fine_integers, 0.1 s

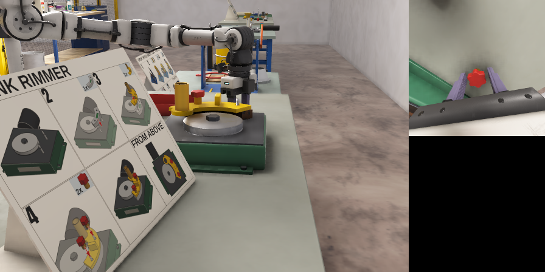R 866 18 20, 1 0 -100, 57 82 0, 48. Base. Camera 929 -1251 369, -12 94 -31, 99 13 -1
86630,1805,2033,9435,29897,21,4779,0,0,0

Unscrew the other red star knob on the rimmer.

86643,1706,3933,9696,29813,20,4779,8,-2,2
